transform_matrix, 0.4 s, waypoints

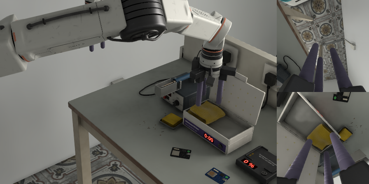R 721 -358 114, 0 0 -100, -100 -3 0, 60. L 647 172 113, 0 0 -100, 7 100 0, 40. Camera -214 -1190 919, 52 66 -54, 79 -62 1
right matrix: 0.034 -0.999 -0.005 0.721 -0.999 -0.034 0.001 -0.358 -0.001 0.005 -1.000 0.114; gripper: 0.060
left matrix: -0.997 0.071 -0.004 0.647 0.071 0.997 0.000 0.172 0.004 0.000 -1.000 0.113; gripper: 0.040

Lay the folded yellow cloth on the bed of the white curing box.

right matrix: -0.340 -0.940 0.001 0.734 -0.940 0.340 -0.001 -0.302 0.001 -0.001 -1.000 0.135
left matrix: -0.997 0.071 -0.004 0.647 0.071 0.998 -0.001 0.173 0.004 -0.001 -1.000 0.113
